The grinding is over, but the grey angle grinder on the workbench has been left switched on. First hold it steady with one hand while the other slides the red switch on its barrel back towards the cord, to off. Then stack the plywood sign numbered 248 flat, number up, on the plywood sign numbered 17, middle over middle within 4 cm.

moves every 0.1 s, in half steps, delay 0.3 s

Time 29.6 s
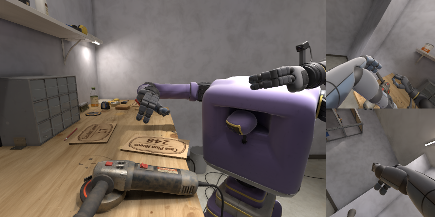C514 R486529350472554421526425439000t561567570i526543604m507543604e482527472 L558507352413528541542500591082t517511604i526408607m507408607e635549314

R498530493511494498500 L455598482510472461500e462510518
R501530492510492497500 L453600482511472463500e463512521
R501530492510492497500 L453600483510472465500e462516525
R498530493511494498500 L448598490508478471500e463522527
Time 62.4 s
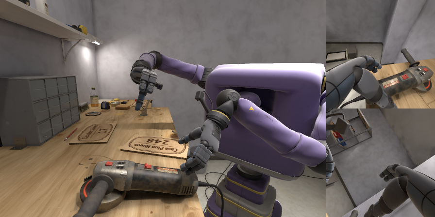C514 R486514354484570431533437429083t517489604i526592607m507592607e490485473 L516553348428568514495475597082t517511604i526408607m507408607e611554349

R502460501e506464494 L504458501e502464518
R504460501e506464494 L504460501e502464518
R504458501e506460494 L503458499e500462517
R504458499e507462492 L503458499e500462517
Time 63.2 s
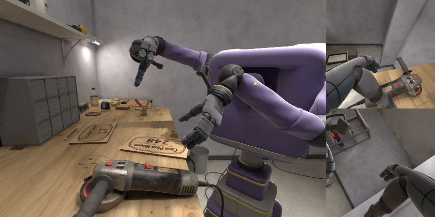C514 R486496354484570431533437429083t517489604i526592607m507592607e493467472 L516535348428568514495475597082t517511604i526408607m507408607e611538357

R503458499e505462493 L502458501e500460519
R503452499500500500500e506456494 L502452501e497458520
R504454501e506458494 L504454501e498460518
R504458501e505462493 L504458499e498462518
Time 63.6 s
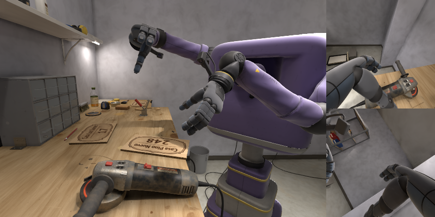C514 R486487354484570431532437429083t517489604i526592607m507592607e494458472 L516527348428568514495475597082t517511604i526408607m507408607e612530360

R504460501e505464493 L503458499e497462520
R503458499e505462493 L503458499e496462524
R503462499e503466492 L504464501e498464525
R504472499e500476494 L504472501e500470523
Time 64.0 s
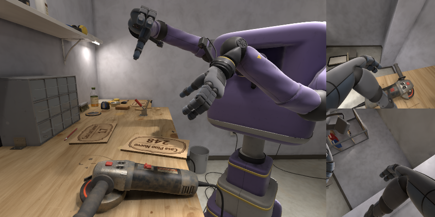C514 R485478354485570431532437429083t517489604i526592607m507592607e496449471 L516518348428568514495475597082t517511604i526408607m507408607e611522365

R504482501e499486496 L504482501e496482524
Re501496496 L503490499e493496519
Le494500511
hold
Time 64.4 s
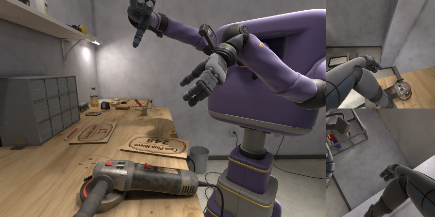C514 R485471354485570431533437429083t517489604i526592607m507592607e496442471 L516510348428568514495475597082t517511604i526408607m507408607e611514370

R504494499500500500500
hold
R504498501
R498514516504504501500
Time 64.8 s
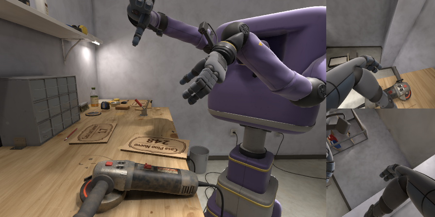C514 R485471354485570431532437429083t517489604i526592607m507592607e496441471 L515510348428568514495475597082t517511604i526408607m507408607e611514373

R490536535509510503500
R480558552513516505500
R475574565517522506500 L504496501
R470584572519524507500
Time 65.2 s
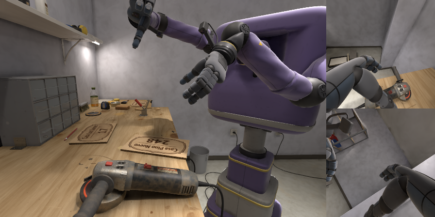C514 R484473356483572433531439427083t517489604i526592607m507592607e496442472 L515510348428568514495475597082t517511604i526408607m507408607e611514373

R470584572519522507500
R470584572519522507500
R470584572519524507500
R471584570519524507500
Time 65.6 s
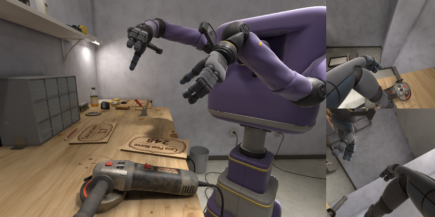C514 R477491370470578446521450416083t517489604i526592607m507592607e494445482 L515510348428568514495475597082t517511604i526408607m507408607e611514373

R470584572519522507500
R470584572519522507500e499528521
R470586572519524507500e499536521
R471584570519524507500e502544520
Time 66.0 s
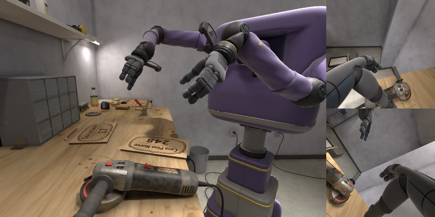C514 R469510386458583463507463407083t517489604i526592607m507592607e493452491 L515510348428568514495475597082t517511604i526408607m507408607e611514373

R469586570520522505500e500540511
R467582569517522506500
R470586572519524507500
R472588568519522507500
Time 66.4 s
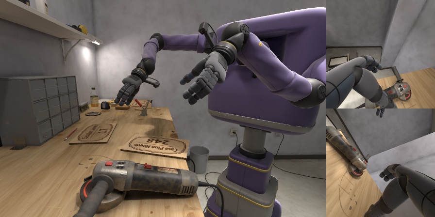C514 R461530402450585484491476403083t517489604i526592607m507592607e493460496 L515510348428568514495475597082t517511604i526408607m507408607e610515373

R472590562517520506500
R479590548513516505500
R489584532508510503500
R498570516504506501500
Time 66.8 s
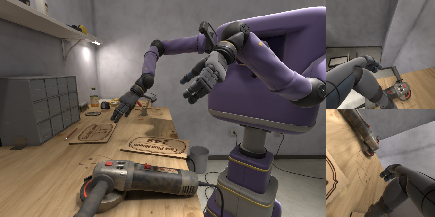C514 R454549418445583504476489404083t517489604i526592607m507592607e493468498 L515510348428568514495475597082t517511604i526408607m507408607e611514373

R504556506
R504542501
R504528501
R504514499
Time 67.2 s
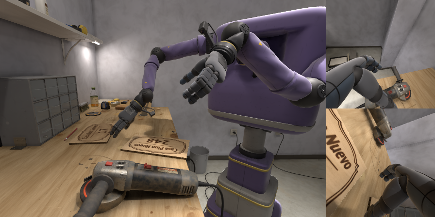C514 R451567424444582512469493405083t517489604i526592607m507592607e494479494 L515510348428568514495475597082t517511604i526408607m507408607e611514373

hold
R502496501
hold
hold
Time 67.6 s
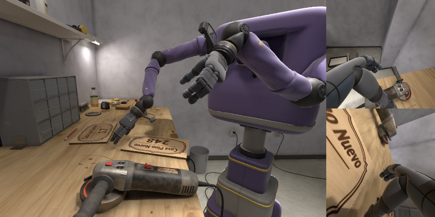C514 R451573424444582512469493405083t517489604i526592607m507592607e495484492 L515510348428568514495475597082t517511604i526408607m507408607e611514373

hold
R503494499
R501494498
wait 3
R504498501
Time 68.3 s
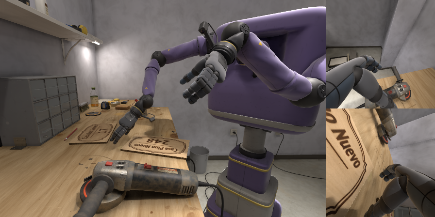C514 R451573424444582512469493405083t517489604i526592607m507592607e495484492 L515510348428568514495475597082t517511604i526408607m507408607e611514373

R504502501
R503506503
R505508504499498502500
R505508504
R503508503
R504508501
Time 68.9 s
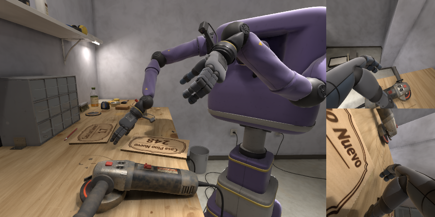C514 R451574424444582512469493405083t517489604i526592607m507592607e495485491 L515510348428568514495475597082t517511604i526408607m507408607e611514373

R503508503
R503508503
R504506501
R506506502
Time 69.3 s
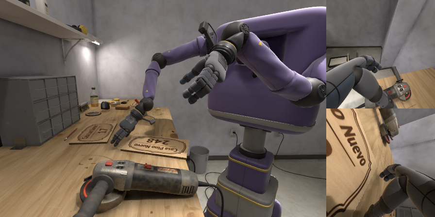C514 R451576425444582512470493405083t517489604i526592607m507592607e496487491 L515510348428568514495475597082t517511604i526408607m507408607e611514373

R503508503
R502508505
R502496501
hold
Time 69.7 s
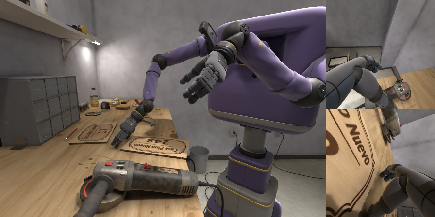C514 R451578425444582511470493405083t517489604i526592607m507592607e497488491 L515510348428568514495475597082t517511604i526408607m507408607e611514373

hold
hold
R504496501
hold
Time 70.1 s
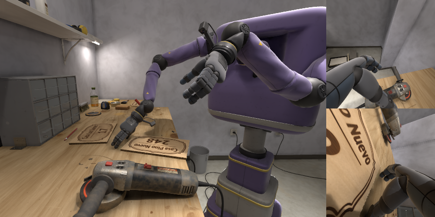C514 R451579425444582511470492405083t517489604i526592607m507592607e497489491 L515510348428568514495475597082t517511604i526408607m507408607e611514373

R507496498i500499500
R518494496
R532494492
R544494490
R555496490
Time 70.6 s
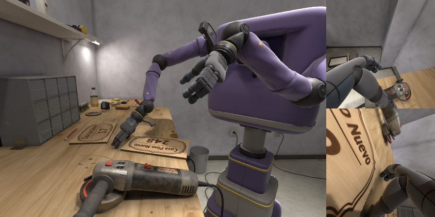C514 R451579425444582511470493405083t517489604i526592607m507592607e497489491 L515510348428568514495475597082t517511604i526408607m507408607e611514373

R565496489
R570498489
R565498491e501504492
R556498492t502500500i500500499
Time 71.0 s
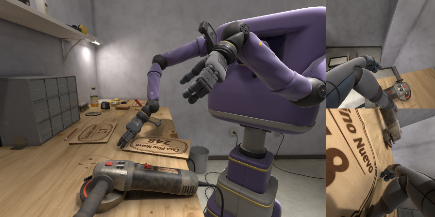C514 R459578423443582512470493405083t516489604i526592607m507592607e497489492 L515510348428568514495475597082t517511604i526408607m507408607e611514373

R542496494
R529498495
hold
Rt502500500i500501500
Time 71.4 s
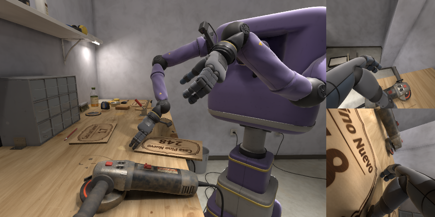C514 R472578421443582511470493405083t516489604i526592607m507592607e497490491 L515510348428568514495475597082t517511604i526408607m507408607e611514373

R502496501
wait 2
Rt502499499
hold
Rt502500499
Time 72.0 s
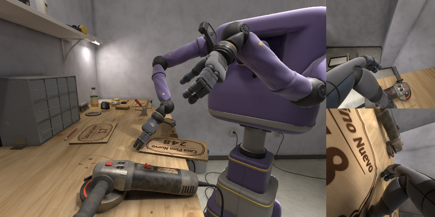C514 R476578421444582512470493405083t517489604i526592607m507592607e497490491 L515510348428568514495475597082t517511604i526408607m507408607e611514373

Rt502501500
Rt502502500
Rt500503501
Rt502503501
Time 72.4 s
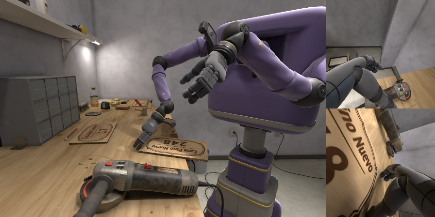C514 R476578421444582511470493405083t518489603i526592607m507592607e497490491 L515510348428568514495475597082t517511604i526408607m507408607e611514373

Rt502503501
Rt500505502i500497500m500497500
R502478501t499515503i500488500m500488500
R500454500500498500500t499513502i500488500m500488500
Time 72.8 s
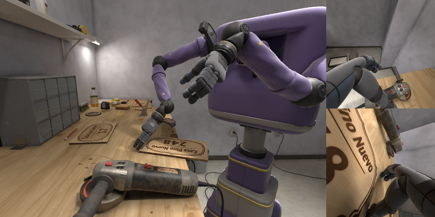C514 R476578421444582512470493405083t518491604i526592607m507592607e497490491 L515510348428568514495475597082t517511604i526408607m507408607e611514373

R517446506503484510500t499509500i500489500m500489500
R545454516506464519500t499505499i500488500m500488500
R564470523508450524500t500507499i500488500m500488500e500482536
R570484525510444527500i500495500m500495500e503488529
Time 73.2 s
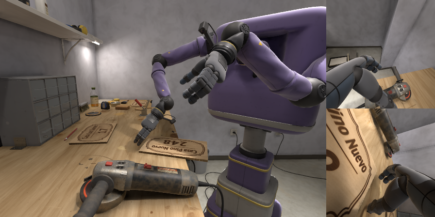C514 R476572421443581510472493404061t517505607i526581607m507581607e497488493 L515510348428568514495475597082t517511604i526408607m507408607e611514373

R570494523512444527500i500495500m500495500e506498530
R570498525512446527500t500504500m500498500e511506536
R570496525510444527500t500499500i500498500
R570496525510444527500t500505499i500495499m500497499e513502536
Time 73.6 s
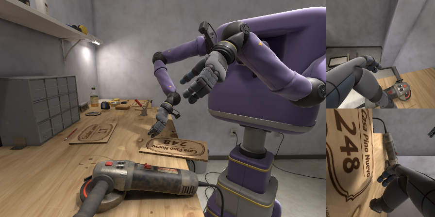C514 R489567425428569492510498401044t517511606i526571607m507571607e497484501 L515509348428568514495475597082t517511604i526408607m507408607e611514373

R570496525510444527500t500499500i500499500m500499500e513502534
R568494524510444527500t500499500e511498529
R566494523510446527500e511498529
R564496523510446527500i500501500m500501500e512498527
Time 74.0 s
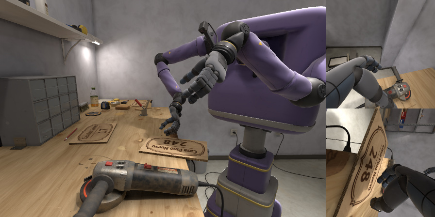C514 R503567430424555466548513413037t517514605i526567606m507567606e499485509 L515509348428568514495475597082t517511604i526408607m507408607e611514373

R564496523511444529500e510496525
R564494523511444529500
R558500522512450532500e504498512
R551506518514454539500e502506501
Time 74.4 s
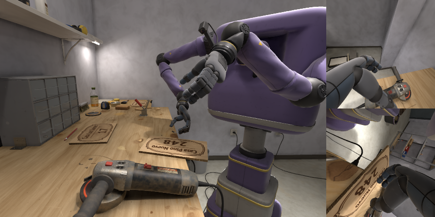C514 R517566434433543439574532441039t517513605i526567607m507567607e502484515 L515509348428568514495475597082t517511604i526408607m507408607e611514373

R540514514516462546500e498516487
R528520512516468550500e500528477
R519528511517474555500e502540475
R512530508515480558500e507550473
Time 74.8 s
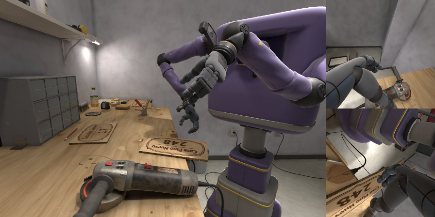C514 R529567438448535422577558474040t517512605i526568607m507568607e503484518 L515509348428568514495475597082t517511604i526408607m507408607e611514373

R508532507515482560500
R506532506513484560500
R507530505511486553500
R507524505511488546500e522546480
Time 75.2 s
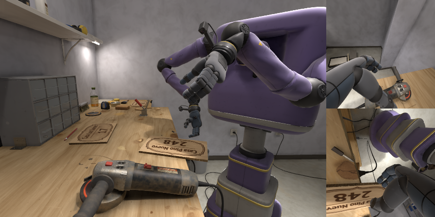C514 R533573440450524417549587495040t517512605i526568607m507568607e503492513 L515510348428568514495475597082t517511604i526408607m507408607e610514373

R503518503509492535500e522536493
R503512503507494524500
R503506503502498511500
R502500501501500504500
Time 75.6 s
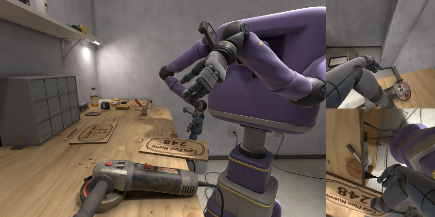C514 R533579441451513414514599507040t517512605i526568607m507568607e507504506 L515509348428568514495475597082t517511604i526408607m507408607e610514373

hold
hold
hold
hold
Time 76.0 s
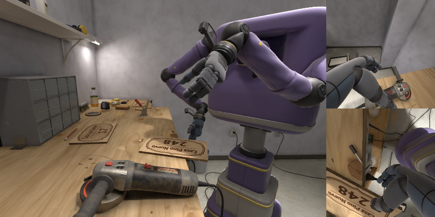C514 R533581441452510413505599509040t517512605i526568607m507568607e509507505 L515510348428568514495475597082t517511604i526408607m507408607e611514373

hold
R504500501
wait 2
R498500487t500502500i500497500m500497500
R493504472t500505500i500495500m500495500
R489504460i500495500m500495500
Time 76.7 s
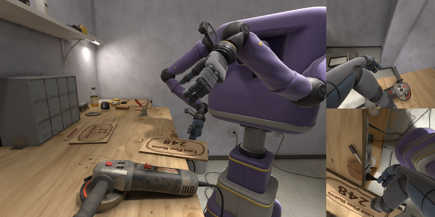C514 R533581441452510413505599509040t517512605i526568607m507568607e509507505 L515510348428568514495475597082t517511604i526408607m507408607e611514373

R485504452t500504500i500495500m500495500
R484500454t500504500i500495500m500495500
R488498462i500495500m500495500
R492498474t500504500i500495500m500495500
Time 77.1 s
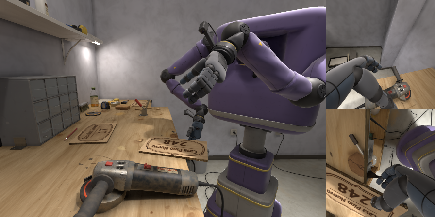C514 R531582435452510413505599509031t517516605i526563607m507563607e509508502 L515510348428568514495475597082t517511604i526408607m507408607e611514373

R496498482t500504500i500495500m500495500
Rt500504500i500495500m500495500
Rt500504500i500495500m500495500
Rt500504500i500495500m500495500
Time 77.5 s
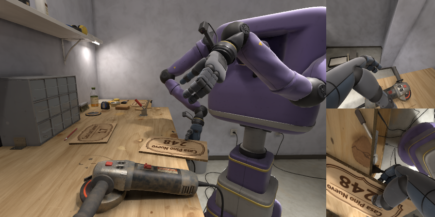C514 R528582427452510413506599509021t517520605i526557607m507557607e508509497 L515510348428568514495475597082t517511604i526408607m507408607e611514373

Rt500504500i500495500m500495500
Rt500504500i500495500m500495500
Rt500505500i500494500m500500499
R503496499t500501500i500499499m500499499
